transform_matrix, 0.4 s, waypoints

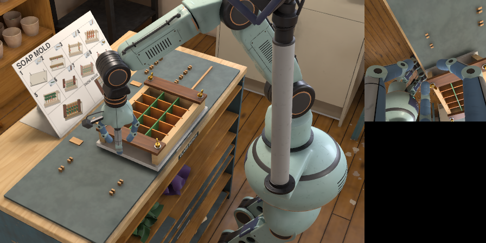R 334 395 220, 1 0 -100, 57 -82 0, 47, tips 0 -32 147, 27 16 146, -28 16 147. Base. Camera -287 1176 1168, 35 -66 -66, -88 -48 1
matrix: 0.818 0.575 0.012 0.334 0.575 -0.818 0.005 0.395 0.012 0.003 -1.000 0.220; gripper: 0.047; thumb: 0.000 -0.032 0.147; index: 0.027 0.016 0.146; middle: -0.028 0.016 0.147
base: 0.000 0.000 0.000

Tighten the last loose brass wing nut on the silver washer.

done
